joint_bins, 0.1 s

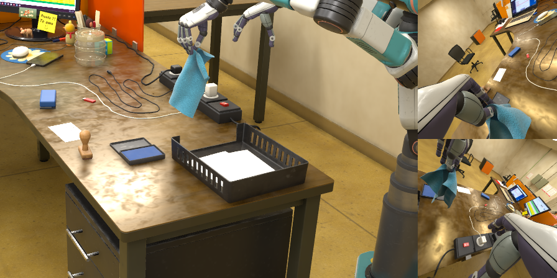R joints 122 13 -86 97 -105 92 -97, 547 79 271, 0 0 -100, 100 0 0, 93, tips 15 -10 122, 21 103 119, 4 105 123, -13 105 119, -28 101 98. L joints -35 139 51 80 93 -66 54, 679 301 289, 0 0 -100, -94 -35 0, 0, tips 15 -41 122, 20 -56 121, 4 -55 122, -12 -51 120, -28 -52 107. Torso joints 244. Camera 167 2120 858, 22 -89 -41, -96 -26 5

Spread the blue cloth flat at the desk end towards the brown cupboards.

128 129 128 128 128 128 128 255 128 128 128 128 128 128 128 128 128 128 128 128 128 128 128 132 124 125 126 128 125 126 0 128 128 128 128 128 128 128 128 128 128 128 128 128 128 128 128
